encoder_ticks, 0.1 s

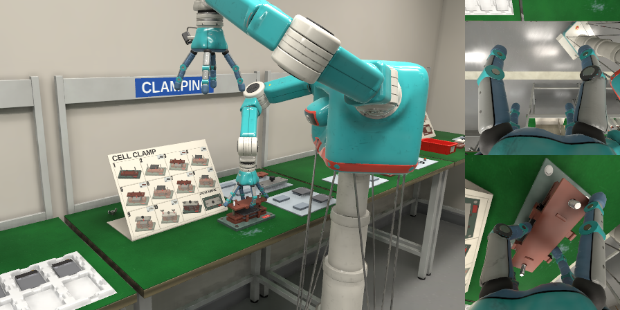R joints 69 36 -102 104 67 -63 -33, 345 -147 74, -2 -4 -100, -53 85 -2, 48, tips 0 -31 123, 85 0 117, 0 30 123, -90 0 114. L joints 89 73 -51 96 -72 115 -42, 427 335 537, 0 0 -100, 0 -100 0, 126, tips 0 73 123, 73 0 123, 0 -73 123, -73 0 123. Torso joints 598. Base. Camera 313 1237 614, 6 -97 -25, -100 -7 2
2833,2457,890,3230,2809,1332,1677,48,0,-31,123,85,0,117,0,30,123,-90,0,114,3056,2880,1466,3136,1226,3361,1572,126,0,73,123,73,0,123,0,-73,123,-73,0,123,598,0,0,2048

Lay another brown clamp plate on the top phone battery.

2828,2453,888,3220,2806,1337,1674,33,0,-27,122,89,0,115,0,24,122,-90,0,114,3056,2880,1466,3136,1226,3361,1572,126,0,73,123,73,0,123,0,-73,123,-73,0,123,598,0,0,2048
